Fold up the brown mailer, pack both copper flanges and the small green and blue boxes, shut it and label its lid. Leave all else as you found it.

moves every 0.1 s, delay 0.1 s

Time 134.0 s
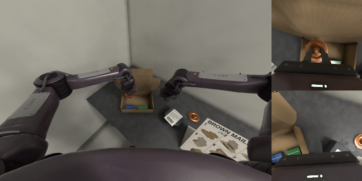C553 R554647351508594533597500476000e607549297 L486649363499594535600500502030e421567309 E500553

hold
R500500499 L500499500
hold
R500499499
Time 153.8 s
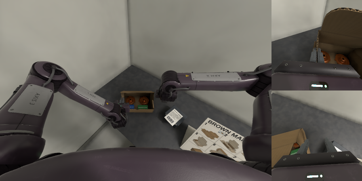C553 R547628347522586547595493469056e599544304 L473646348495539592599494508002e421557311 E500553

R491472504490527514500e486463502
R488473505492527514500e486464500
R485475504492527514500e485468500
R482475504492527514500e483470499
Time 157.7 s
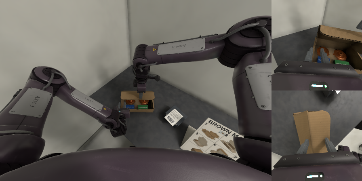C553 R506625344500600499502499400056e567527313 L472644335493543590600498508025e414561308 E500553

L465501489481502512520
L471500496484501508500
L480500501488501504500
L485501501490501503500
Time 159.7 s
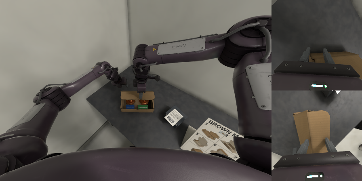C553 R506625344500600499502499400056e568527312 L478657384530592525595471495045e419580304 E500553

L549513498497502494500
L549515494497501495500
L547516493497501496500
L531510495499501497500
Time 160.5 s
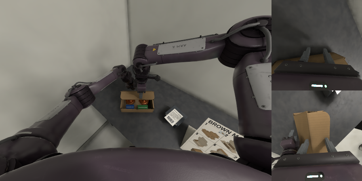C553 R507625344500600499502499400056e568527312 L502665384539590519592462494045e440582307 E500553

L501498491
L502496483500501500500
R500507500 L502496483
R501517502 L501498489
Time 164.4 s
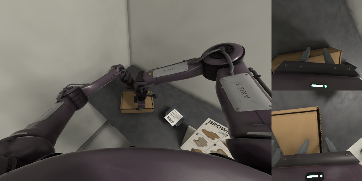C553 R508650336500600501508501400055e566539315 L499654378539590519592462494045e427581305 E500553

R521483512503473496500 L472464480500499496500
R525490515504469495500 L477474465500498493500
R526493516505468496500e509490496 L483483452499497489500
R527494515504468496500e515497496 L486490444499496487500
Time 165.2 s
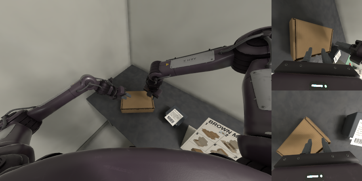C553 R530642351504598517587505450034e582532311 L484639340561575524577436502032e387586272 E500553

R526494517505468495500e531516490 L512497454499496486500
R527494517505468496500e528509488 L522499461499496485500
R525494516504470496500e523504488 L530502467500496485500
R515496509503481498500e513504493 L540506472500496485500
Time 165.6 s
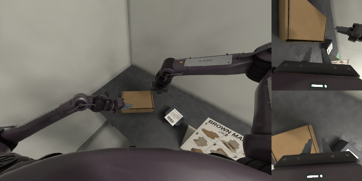C553 R541640359501597525600500496034e594536306 L493638323575560528561421506032e381587258 E500553

R505498502501494499500e504502498 L549508477500495485500
L554510481500495485500
R499499499500500500500 L557510482500495485500
L560508482500495485500
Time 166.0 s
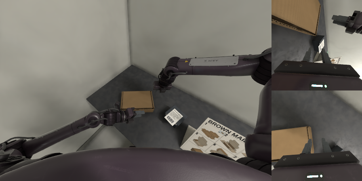C553 R542639360500597526600500502034e596537305 L517643315584542534541409510032e393603253 E500553

L561508481500495485500
L559509481500495485500
L553509482500496486500
L532506488500497491500
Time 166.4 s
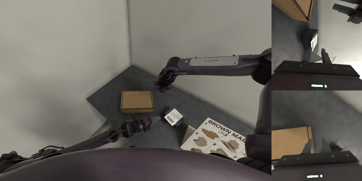C553 R542639360500597526600500502034e595537305 L542647308589523540519403513032e412618247 E500553

hold
hold
L498500500
hold
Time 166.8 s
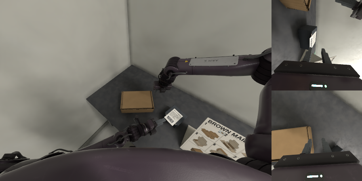C553 R542639360500597526600500502034e596537305 L545647307589520541516402513032e415619246 E500553

hold
hold
R499499498 L500500499
hold
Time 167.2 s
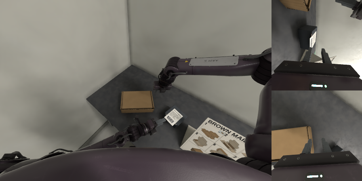C553 R541639360500597526600500501034e595537305 L545648307589520541516402513032e415619246 E500553

hold
hold
L511515503502501498500
L523528506504501496500
L524522508503500496500
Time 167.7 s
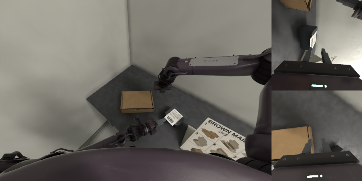C553 R541639360500597526600500502034e596537305 L548652308590518541514402511032e422621248 E500553

L520509509502500497500
L515502507
L510499503
L505498501
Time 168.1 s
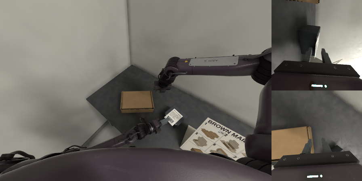C553 R541639360500597526600500502034e595537305 L556656312590513541511401508032e429623251 E500553

hold
L499499499
L499499499500500500468
hold
hold
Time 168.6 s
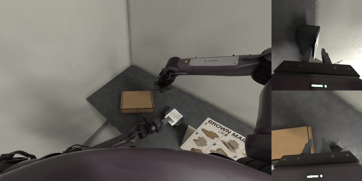C553 R541639360500597526600500502034e595537305 L558656312590513541511401508032e430623251 E500553

hold
hold
hold
hold
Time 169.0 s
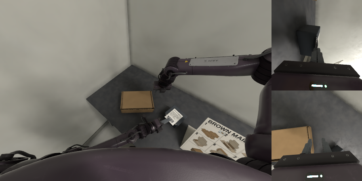C553 R541639360500597526600500502034e595537305 L558656312590513541511401508000e430623251 E500553

L499500499
hold
hold
hold
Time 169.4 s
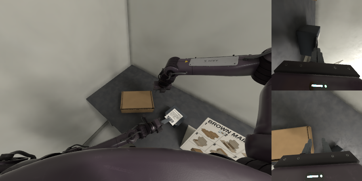C553 R541639360500597526600500502034e595537305 L557656312590513541511401508000e429623251 E500553

hold
hold
L498499499
hold
hold
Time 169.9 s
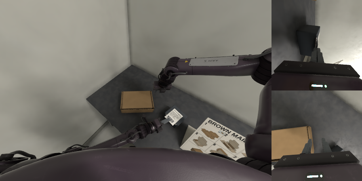C553 R541639360500597526600500502034e595537305 L557656312590513541511401508000e429623251 E500553

hold
L494489496501500498500
L490479493503500496500
L484471490503499496500
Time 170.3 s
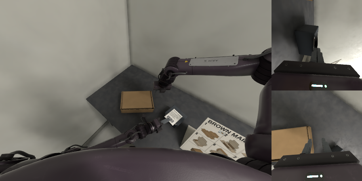C553 R541639360500597526600500502034e595537305 L555652311591510541509401506000e426623250 E500553

L479465491502499497500
L472466498501494498500
L466471507501488499500
L461483522500479499500
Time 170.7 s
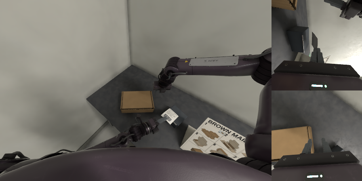C553 R541639360500597526600500502034e596537305 L544638310586507550506400504000e416620243 E500553

L457495536500472499500
L453500541501469500500
L451502542500468500500
L450504542500467500500
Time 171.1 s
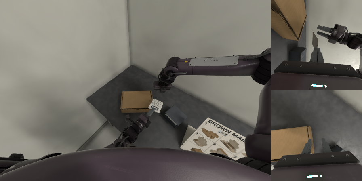C553 R541639360500597526600500502034e595537305 L523637327557507582503400506000e419621232 E500553

L450508541500468500500
L459518538500475500500
L472525534500483500500
L485517520500491500500
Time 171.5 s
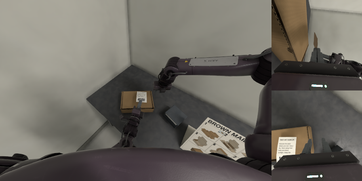C553 R541639360500597526600500502034e595537305 L505644344523507597500400507000e431624231 E500553

L495505506
hold
hold
R484503499500499500500 L499507497500498500500
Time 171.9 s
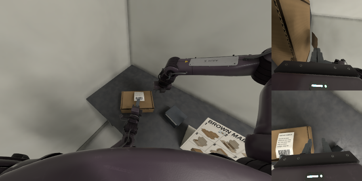C553 R541639360500597526600500502034e595537305 L504645346520507598500400507000e433624231 E500553

R469507501500498500500 L498514496500496500500
R464508502500498500500 L498515496499497500500
R464507503500498500500 L498512496498499500500
R466505501 L499510495497500500500
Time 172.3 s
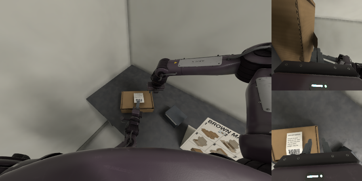C553 R527643361499597525600500505034e584540311 L503652344516508598500400508000e436624230 E500553

R469504499 L500509494496500499500
R470504499
R471506499e473504508 L500501498
R470513498
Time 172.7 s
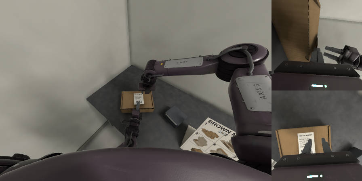C553 R514645361499597525600500505034e573542315 L503654343516512598499401512000e436624229 E500553

R470519498
R481522498
R494521499
R500518499
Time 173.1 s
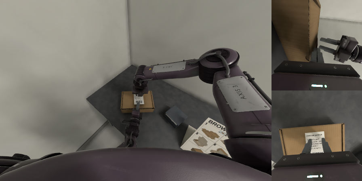C553 R506655360499597525600500505034e565548317 L504654343516512598499401512000e437624229 E500553

R501513499
R502507499
hold
hold
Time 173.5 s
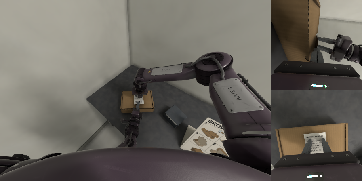C552 R505657361499597526600500505034e564550318 L504654344516512598499401512000e436624230 E500553

L500499498500501500514
L500499498500501500512
hold
hold
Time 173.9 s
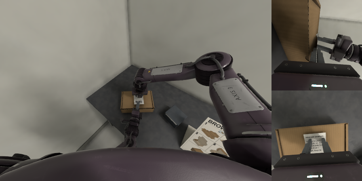C552 R505657361499597526600500505034e564550318 L503654343517512598499401512014e436624230 E500553

L500500496
L498497482
R502505498 L492493466
R501498498 L477488457
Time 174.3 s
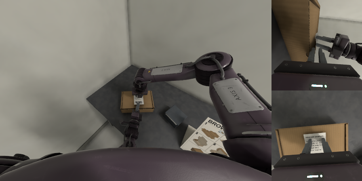C552 R505657361499597526600500505034e563550318 L502652336517512598499401512012e432623224 E500553

R501491494 L463484458500499500533
R501489481 L453482473499499500500e452478483
R503496469 L449481489498500500500
R502507477 L449480497498500500500
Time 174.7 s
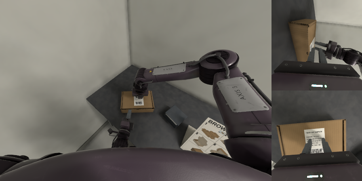C553 R506654353499597525600500505034e567548317 L483645323517515597499401515028e412613215 E500553

R501514491 L455480498498500500500
R500510499 L473487498
L492495499
R500497498 L500499500500499500500
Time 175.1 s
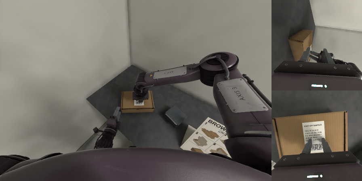C552 R507657352499597526600500505033e568550318 L471640322517517597499401517045e400605215 E500553

R501490495
R502489482
R502496468e506496499
R502507476e500502501
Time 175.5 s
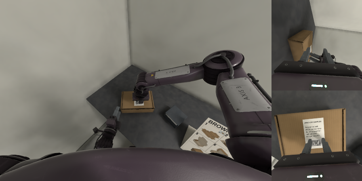C553 R507655344499597525600500505034e570548316 L470640322517517597499401517045e400605214 E500553

R501514492
R500511500
R500504500 L501500501
hold
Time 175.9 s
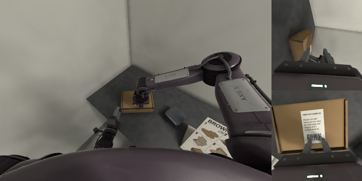C552 R507658343499597526600500505034e569550317 L470640322517517597499401517045e400605215 E500553

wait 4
L501500500
hold
hold
hold
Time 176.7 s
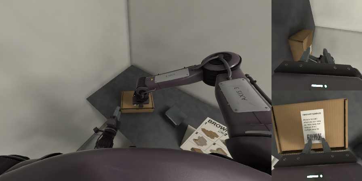C552 R507658343499597526600500505034e569550317 L471640323517517597499401517045e401606215 E500553

R505484498
R514465497
R533463496
R550473492
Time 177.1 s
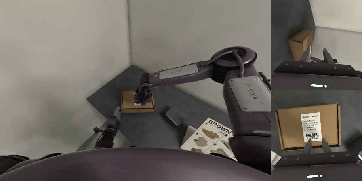C553 R514647341499597526600500505034e579542314 L471640322517517597499401517045e401605214 E500553

R556479490e552483475
R554480489e548484471
R553478491e548486465
R550477493
